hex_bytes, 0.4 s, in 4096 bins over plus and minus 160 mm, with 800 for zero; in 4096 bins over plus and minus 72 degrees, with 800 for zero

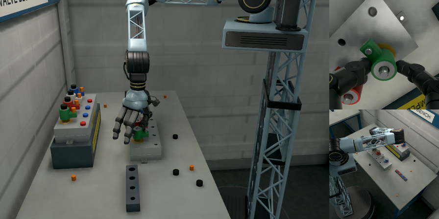R -104 572 1133, -2 100 -3, -61 -4 -79, 33, tips 0 -30 175, 30 95 177, 0 27 177, -30 94 176. Base. Camera 684, 0 39 92, 100 -1 0

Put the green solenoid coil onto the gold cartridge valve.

7FB7F5811800800800C3D8006E985A80080080080099C89A800800800800800800
